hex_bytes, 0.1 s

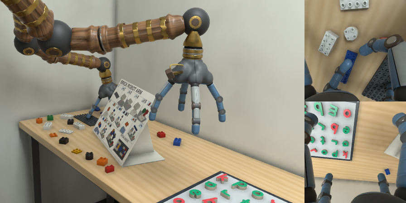R 124 272 892, 0 100 0, -9 0 100, 195, tips 0 -110 179, 109 0 179, 0 109 179, -109 0 179. L -188 500 1638, 23 97 6, 27 0 -96, 30, tips 0 25 163, 146 0 158, 0 -24 163, -146 0 157. Base. Camera 540, 1 25 97, 100 -5 0

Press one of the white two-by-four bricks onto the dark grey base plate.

8008008008008008000008008008008008008008008008008008008008138007B280779C801D8A800800800800800800800800800800800800800800800
